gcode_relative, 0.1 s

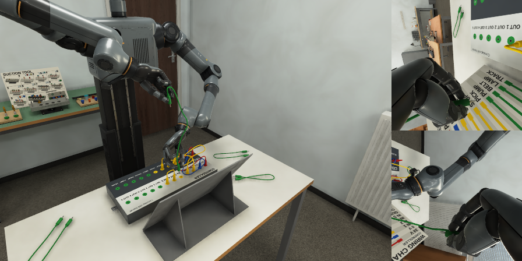R 462 -41 491, 65 36 -67, -49 87 0, 5, tips 17 34 124, 24 56 125, 6 56 125, -13 42 57. L 474 -9 204, 75 -19 -63, 30 95 7, 10, tips 17 -33 124, 25 -59 125, 6 -59 125, -13 -40 67. Base. Camera 1104 -448 763, -68 57 -46, 63 77 2

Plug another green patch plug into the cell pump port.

T1 G91 G1 X0.0 Y0.0 Z0.0 A0.0 B0.0 C0.0 S0.0
T2 G91 G1 X0.0 Y0.0 Z0.0 A0.0 B0.0 C0.0 S0.0
T2 M100 (thumb) 0.0 1.4 -0.4
T2 M100 (index) 0.4 -1.0 0.2
